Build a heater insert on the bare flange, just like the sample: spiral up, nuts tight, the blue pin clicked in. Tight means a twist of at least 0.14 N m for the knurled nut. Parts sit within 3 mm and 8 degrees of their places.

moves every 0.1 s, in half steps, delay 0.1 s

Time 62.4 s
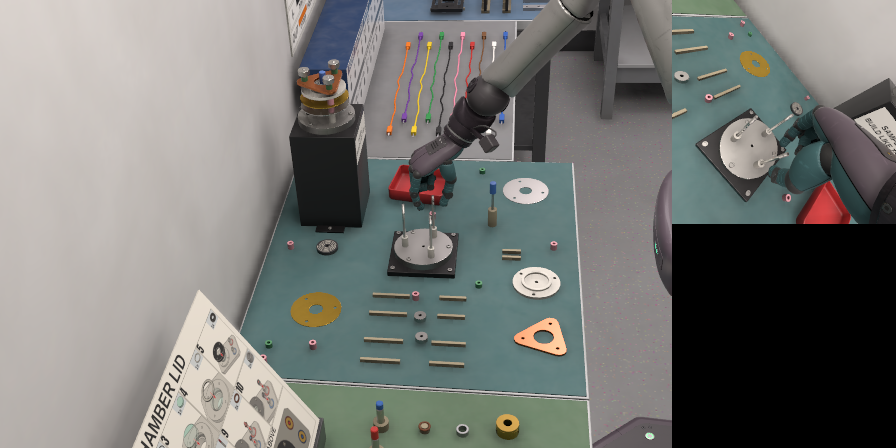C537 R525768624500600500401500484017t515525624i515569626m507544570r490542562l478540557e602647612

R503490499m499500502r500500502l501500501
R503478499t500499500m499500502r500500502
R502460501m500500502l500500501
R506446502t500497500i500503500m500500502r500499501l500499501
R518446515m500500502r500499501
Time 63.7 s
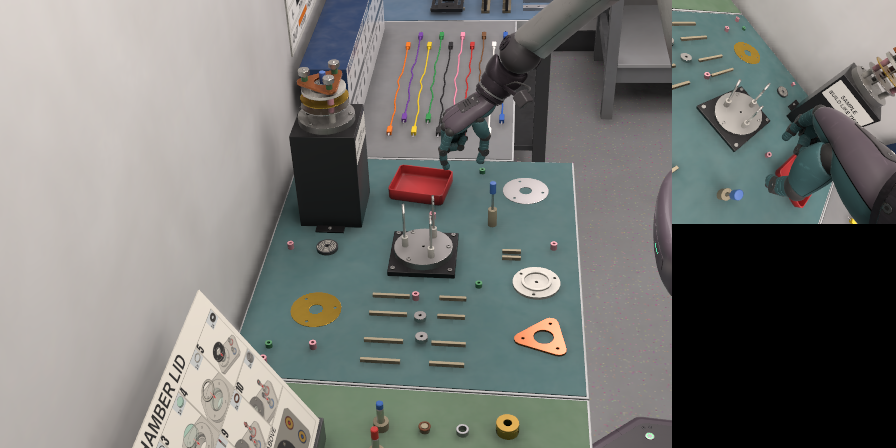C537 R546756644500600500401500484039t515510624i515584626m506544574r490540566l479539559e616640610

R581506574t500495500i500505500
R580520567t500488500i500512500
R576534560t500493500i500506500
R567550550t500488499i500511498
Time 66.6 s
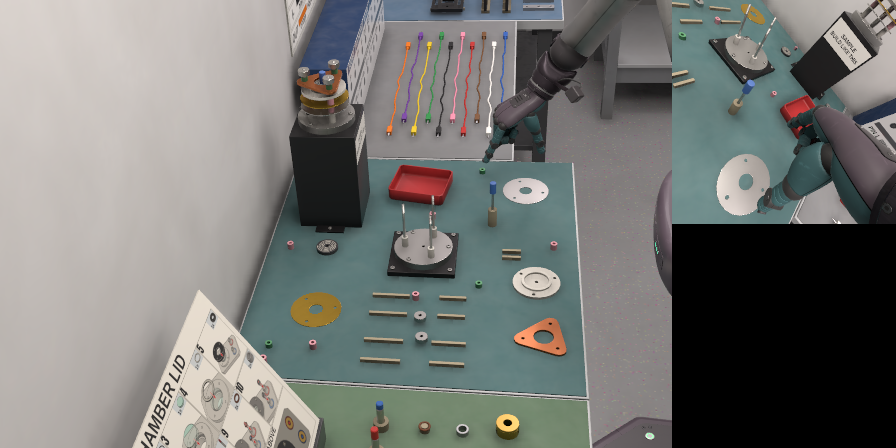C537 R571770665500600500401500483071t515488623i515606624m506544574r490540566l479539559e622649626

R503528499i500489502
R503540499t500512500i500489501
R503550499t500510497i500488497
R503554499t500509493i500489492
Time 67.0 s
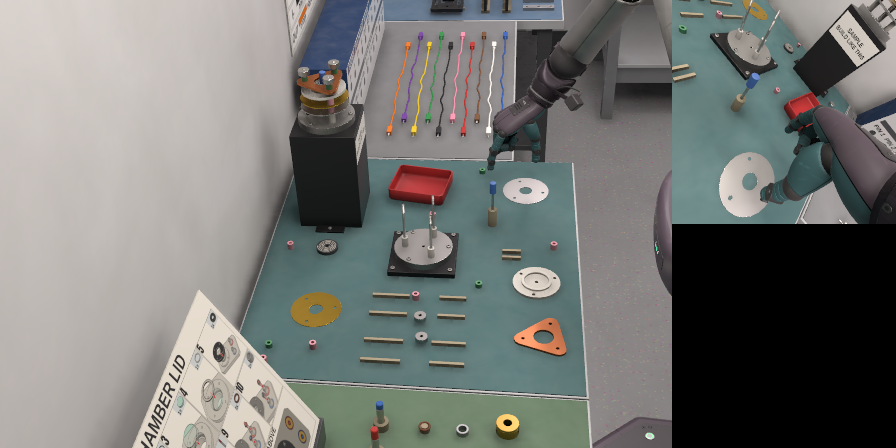C537 R571777665500600500401500483050t515503624i515592625m506544574r490540566l479539559e621652631

R503552499t501511486i501487483
R501544498500500500500t501510492i500494496
R501530498t500504498i500497499m500500497r500500498l500500498
R501518498t500503495i501497495m500500501r500500501l500499500
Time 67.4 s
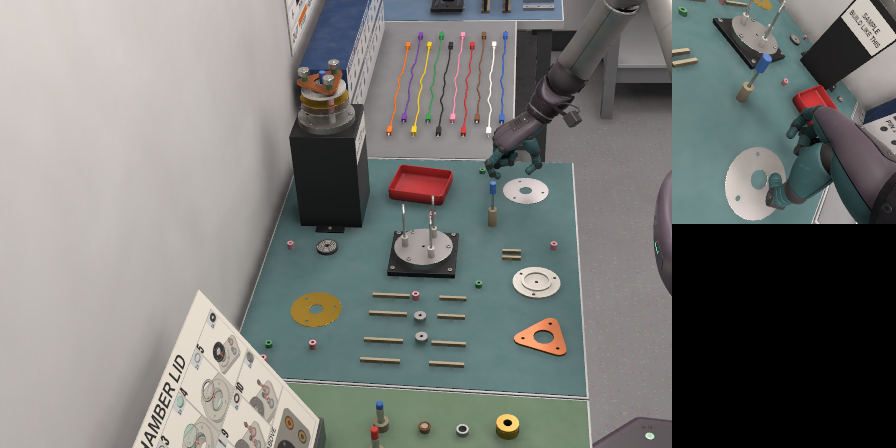C537 R571785665500600500402500483033t516514614i515581616m506544574r490540566l479540559e621658636

Rt499501496i500499497m500499500r500501500
Rt500503496i500499499m500500498r500501498l500500499
Rt499498500i499502500m500500501r500500501l500500501
Rt500500501i500498498m500500499r500500499l500501499
Rt501500497i501499495m500500502r500500502l500500501
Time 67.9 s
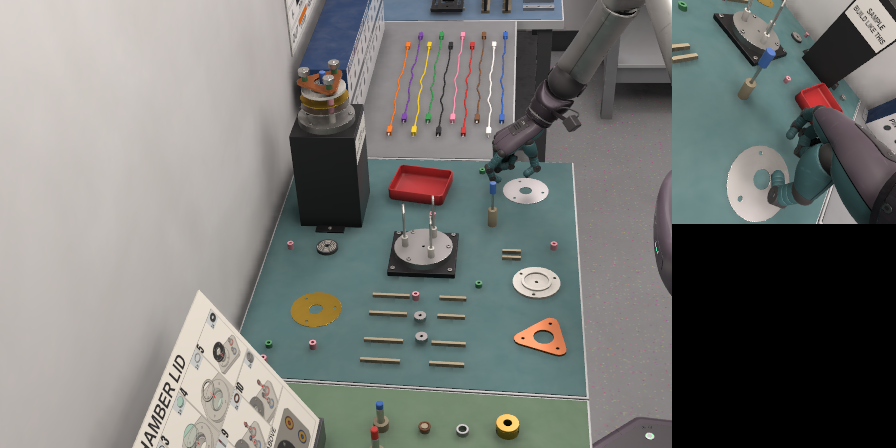C537 R571786665500600500401500483030t515515610i516577610m506543573r490541565l479539559e621658637

Rt500501499i500500501r500500499
Rt501501497i501500498r500500501
Rt500501500i500499499m500500499r500500499
R503502499t500499500i500501500m500501500r500500501
R503508499t500502499i500499500m500500498r500500498l500500498e492506504
R503516499t500499500i500500499m500500501r500500501l501500500
R501524498t500502499i500497498m500500498r500500498l501500499
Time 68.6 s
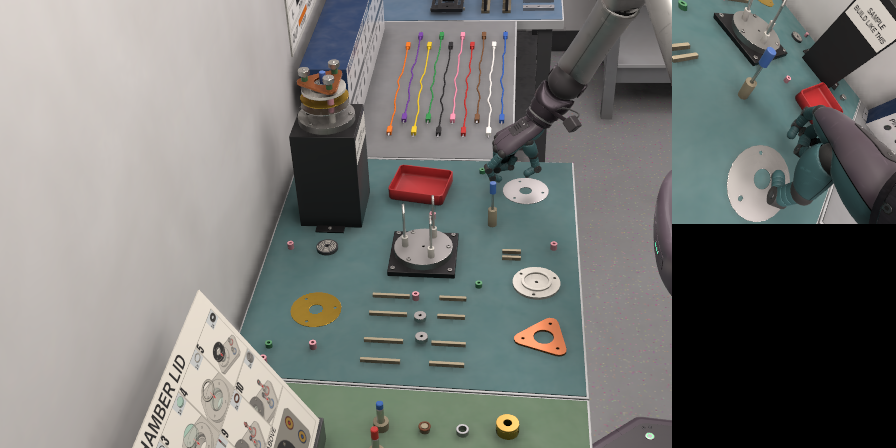C537 R571787665500600500401500483028t516517608i516577609m506544573r490540565l478539558e620659638

R501526498t500501500m500500497r500500497l501501498
R501524498t500500499i500501499m500500501r500500501l500500501
R503520497
R503514499r500500502l500500502
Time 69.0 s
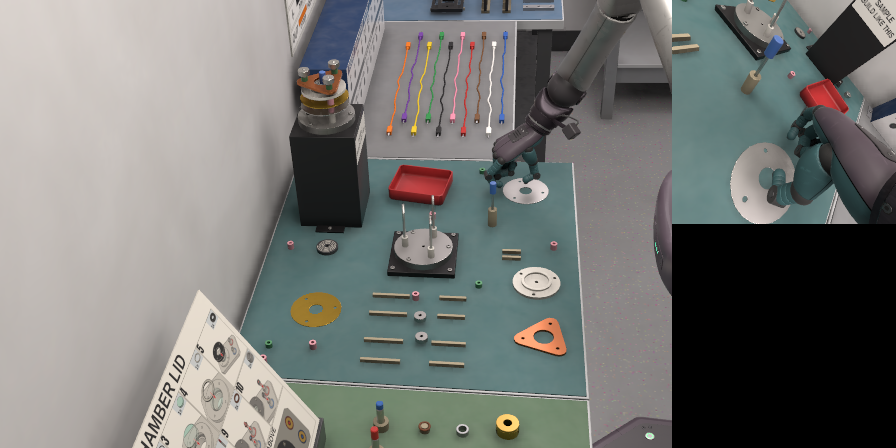C537 R571792665500600500401500483027t516517607i516576607m506544573r490540564l479539558e620663640

R503508499r500500501l500500501
hold
hold
hold
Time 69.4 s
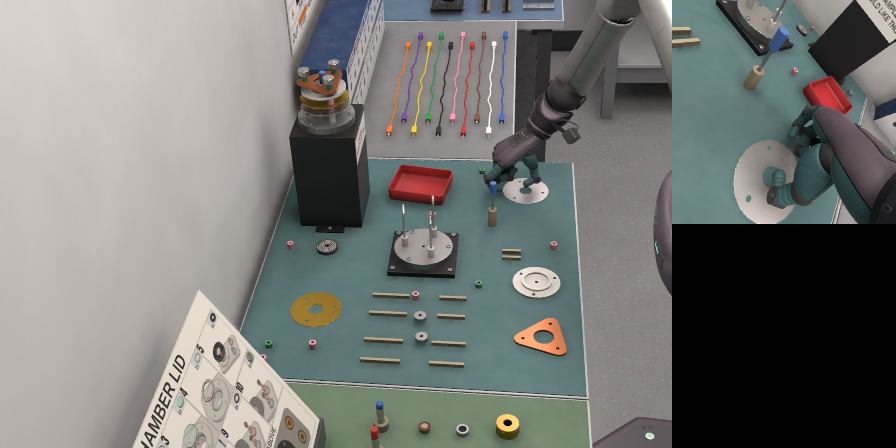C537 R571794665500600500401500483028t516517607i516578607m506544574r490540566l479539560e620664641

hold
R501500498
R501502498
hold
R501502498
R501502498
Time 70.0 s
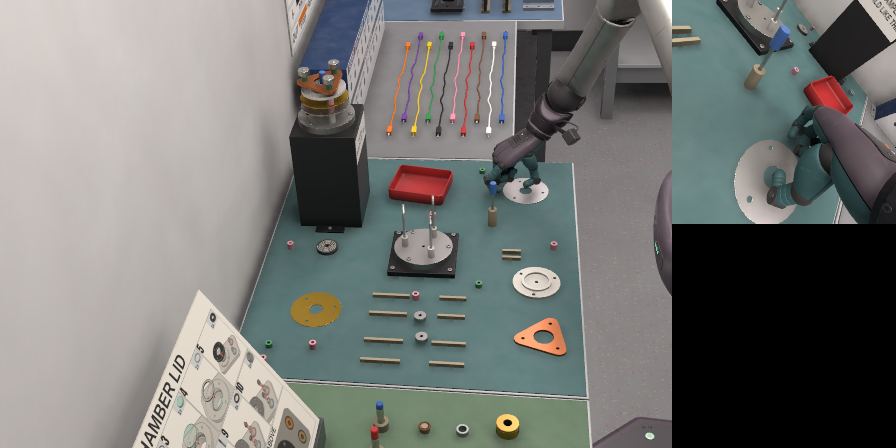C537 R571794665500600500401500483028t516517607i516578607m506544574r490540566l479539560e620664641

R501502498
R501502498
R503502497
R503502497
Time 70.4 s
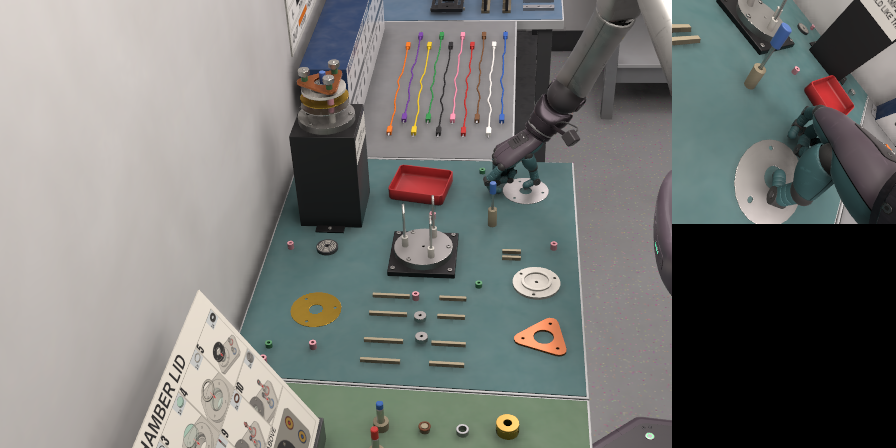C537 R571795665500600500401500483028t516517607i516578607m506544574r490540566l479539560e620665642

R501504498
R501504498
hold
R503502499
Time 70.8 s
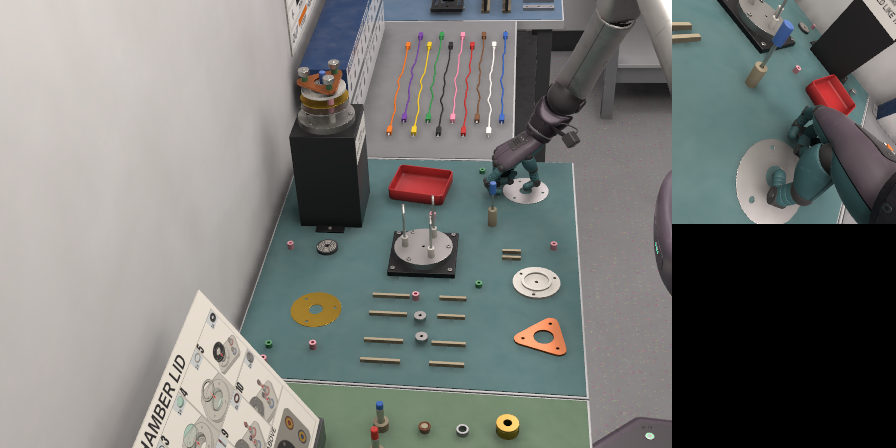C537 R571796665500600500401500483028t516517607i516578607m506544574r490540566l479539560e620665642

R503502499
R501504498
hold
R501504498
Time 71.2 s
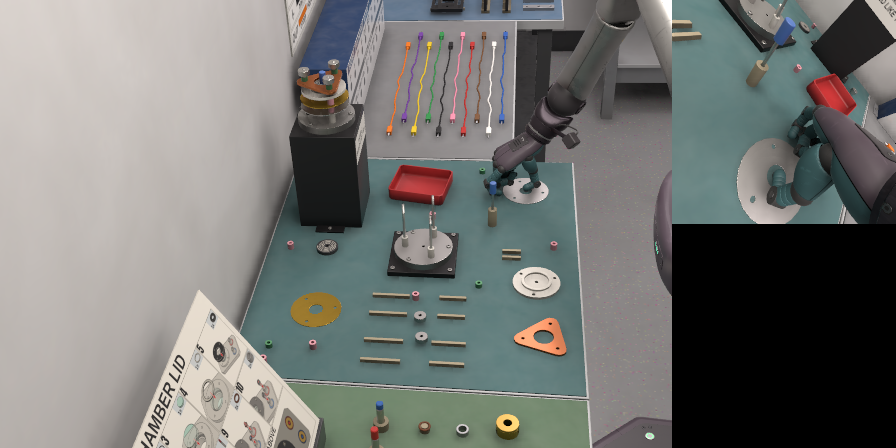C537 R571796665500600500401500483028t516517607i516578607m506544574r490540566l479539560e620666643

hold
hold
R501498498
Rt500499500
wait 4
Rt501505500i501495501
hold
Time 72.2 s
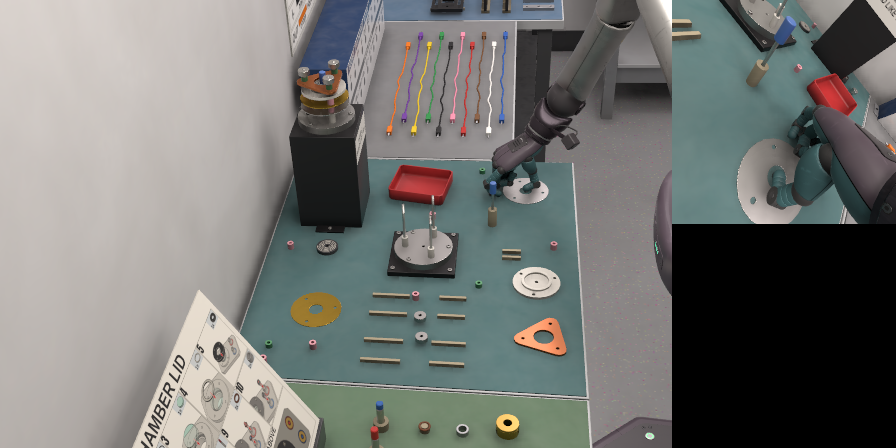C537 R571797665500600500401500483029t516516607i516577607m506544574r490540566l479539560e620666643

Ri501495500
Rt500503500i500495500
R503500499i500495500
Ri500495500
